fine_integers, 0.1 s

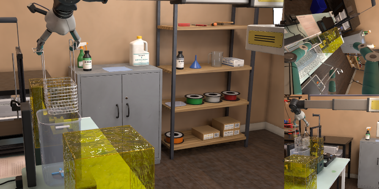R 222 895 552, 75 7 -66, 42 -82 39, 112, tips 0 -67 147, 61 35 147, -46 29 146. Camera -942 1037 650, 91 -35 -24, -36 -93 0
22208,89450,55225,25677,8471,12021,11195,0,-6748,14673,6077,3474,14670,-4609,2898,14623

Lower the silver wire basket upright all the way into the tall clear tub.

22208,89457,55200,25670,8482,12032,9714,0,-6074,14761,6121,3495,14669,-3910,2208,14567
